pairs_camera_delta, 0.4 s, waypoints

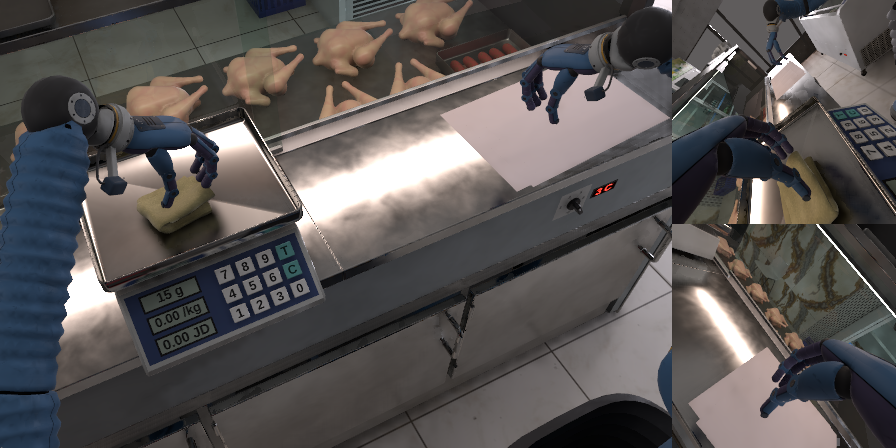R 376 -206 1131, -3 57 82, -66 -63 41, 30, tips 15 19 145, 23 64 142, 6 64 142, -11 65 137. L -231 -53 955, 7 59 80, -79 53 -32, 49, tips 15 -10 144, 23 -74 142, 6 -74 142, -11 -74 138. Camera 898, -2 -62 -78

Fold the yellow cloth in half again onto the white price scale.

R: position x=+0 y=+0 z=+0 thumb thumb_x=+0 thumb_y=-1 thumb_z=+0 middle middle_x=+0 middle_y=+1 middle_z=+0 ring ring_x=+0 ring_y=+0 ring_z=+0 | L: position x=+2 y=+21 z=+28 rotation rx=-1.9 ry=-1.9 rz=+1.6 grip=-1 thumb thumb_x=+0 thumb_y=+1 thumb_z=-1 index index_x=+0 index_y=+0 index_z=+0 ring ring_x=+0 ring_y=-1 ring_z=+1
